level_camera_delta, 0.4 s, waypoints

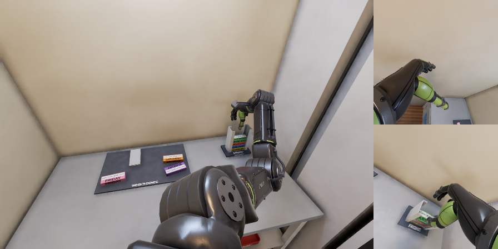R 257 447 694, -2 99 10, -18 -10 98, 59, tips 15 10 124, 23 83 126, 6 83 125, -10 41 62, -22 40 57. L -414 -98 -56, -29 59 75, 90 -10 43, 96, tips 15 12 123, 21 -106 124, 4 -106 125, -13 -107 122, -28 -104 102. Base. Head -79 33. Camera 1448, 0 55 83, 100 0 0

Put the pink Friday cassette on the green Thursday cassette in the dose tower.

R365503453520498496500t500499500i500500500m500500500r500500503l500500502 L499500500500500500500 B500500500 E500500
